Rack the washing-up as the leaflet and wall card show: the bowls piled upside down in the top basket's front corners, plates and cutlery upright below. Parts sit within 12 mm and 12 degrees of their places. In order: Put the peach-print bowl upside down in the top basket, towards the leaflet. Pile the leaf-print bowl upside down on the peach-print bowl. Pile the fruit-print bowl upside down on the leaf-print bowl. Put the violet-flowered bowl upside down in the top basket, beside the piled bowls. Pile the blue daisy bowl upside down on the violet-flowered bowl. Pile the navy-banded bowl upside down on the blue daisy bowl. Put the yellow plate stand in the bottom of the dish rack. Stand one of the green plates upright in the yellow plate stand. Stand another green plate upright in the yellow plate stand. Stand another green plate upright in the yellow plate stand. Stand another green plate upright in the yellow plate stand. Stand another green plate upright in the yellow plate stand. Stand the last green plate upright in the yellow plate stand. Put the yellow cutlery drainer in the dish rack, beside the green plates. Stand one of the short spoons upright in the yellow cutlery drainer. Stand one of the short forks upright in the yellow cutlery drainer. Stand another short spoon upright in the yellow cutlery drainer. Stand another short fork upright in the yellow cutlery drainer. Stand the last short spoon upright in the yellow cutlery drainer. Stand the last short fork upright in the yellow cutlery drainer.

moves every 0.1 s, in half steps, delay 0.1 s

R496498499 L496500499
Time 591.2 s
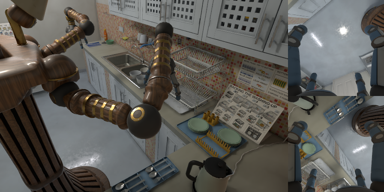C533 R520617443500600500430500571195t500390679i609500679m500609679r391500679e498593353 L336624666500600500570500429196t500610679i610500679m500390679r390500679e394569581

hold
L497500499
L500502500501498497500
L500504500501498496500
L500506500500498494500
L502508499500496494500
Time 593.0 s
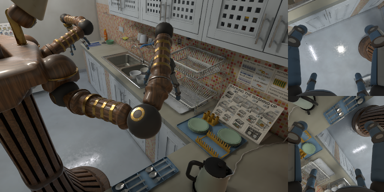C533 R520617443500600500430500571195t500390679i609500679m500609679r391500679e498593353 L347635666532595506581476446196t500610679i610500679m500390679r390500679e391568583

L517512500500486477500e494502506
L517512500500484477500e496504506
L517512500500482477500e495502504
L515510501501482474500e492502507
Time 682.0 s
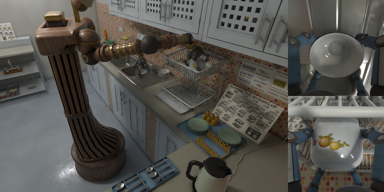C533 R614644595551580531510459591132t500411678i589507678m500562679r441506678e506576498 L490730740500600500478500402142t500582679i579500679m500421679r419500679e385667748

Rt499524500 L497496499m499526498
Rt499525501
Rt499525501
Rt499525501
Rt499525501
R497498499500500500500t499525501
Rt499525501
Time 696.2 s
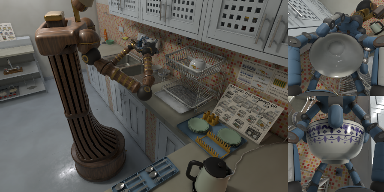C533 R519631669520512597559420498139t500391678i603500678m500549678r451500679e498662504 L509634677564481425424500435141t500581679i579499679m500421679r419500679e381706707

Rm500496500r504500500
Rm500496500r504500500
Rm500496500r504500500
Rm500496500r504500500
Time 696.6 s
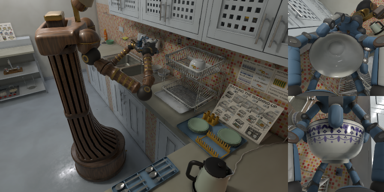C533 R519631669520512597559420498134t500391678i603500678m500545678r455500678e498662504 L509634677564481425424500435141t500581679i579499679m500421679r419500679e381706707

Rm500496500r504500500 Lt499485500i477499499m502525498r525499499
R497496499m500496500r504500500 Lt499485500
Rm500496500r504500500 Lt499485500r526499498
Rm500496500r504500500 Lt499485500m501525498
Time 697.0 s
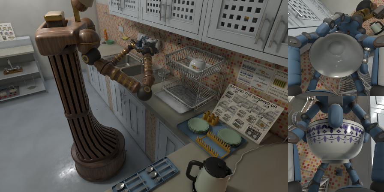C533 R519631669520512597559420498130t500391678i604500678m500540679r459500679e498662505 L509634677564481425424500435141t500581679i579499679m501421679r420500679e381706707

Rm500496500r499500500 Lt499485500i477499498
Rt500513502i491500502m500495498r506500498 Lt499485500
Rt500531502i474500504m500482492r520500492 Lt499485500
Rt500540502i459500504m500470485r532500485 Lt499485500
Ri458500504m500468484r532499484 Lt499493500i488500500m500513500r513500500
Rr531497485 Lt500500499i499500500m500501500r500500501
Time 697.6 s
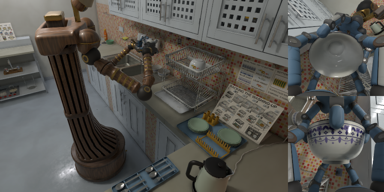C533 R518631669520512597559419498122t500398677i601501679m499540679r461502678e498662505 L509634677564480426424500435141t500581679i579499679m501421679r420500679e381706706

Rt500533502i462499503m501469485r530497485 Lt500501500i501500500m500499500r499500500
Rt500532503r529497486 Lt500502500i501500500m500499500r498500500
Lt500502500i501500500m500499500
Ri463499504m502470486 L497500499t500502500i502501500m500498500r497500500
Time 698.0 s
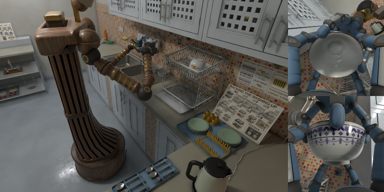C533 R518631669520512597559419498122t500398677i600502679m499540679r461503678e498662505 L509634677564480426424500435146t500584678i582499679m501418679r418500679e381706706

Ri464499504 Lt500507500i508501500m500491500r492500500
Rr528497487 Lt500512501i515501500m499485500r487500500
Lt500515500i518501499m499484500r485500500
Li511500500
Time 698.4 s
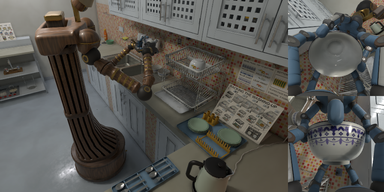C533 R519631669520512597559420498122t500398677i600502679m499540679r461503678e498662505 L509634677563480425424500435166t500593679i593500679m500408679r408500679e381706706

hold
hold
Lt500499500i499500500
Ri464500503r529497486
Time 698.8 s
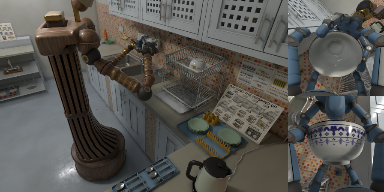C533 R519631669520512597559420498122t500398677i600502679m499540679r461503678e498662505 L509634677563480425424500435181t500601678i601500679m500400679r401500679e381706706

hold
L497498497
Rm503470486r528498487
R497498499
R499492475494502496500e506470476 L486504516501500502500
R503478433484504486500r529498486e509432437 L466512546
R509466414478504480500e512400417 L466524559506496506500
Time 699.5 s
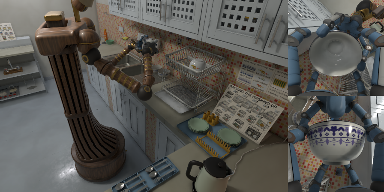C533 R519630665521515597557418500122t500399677i600503679m499541679r461503678e499655498 L507635680564481425424499435180t500600679i600500679m500400679r401500679e378707706

R516462422474504480500e518378426 L491536550514492514500
R525458435470506481500i465500503m504469485e521360446 L517548541518488521500t500501500i501500500m500499500r499500500
R532454448468506482500 L531556538520486527500
R534450454466506483500 L535554538521484529500
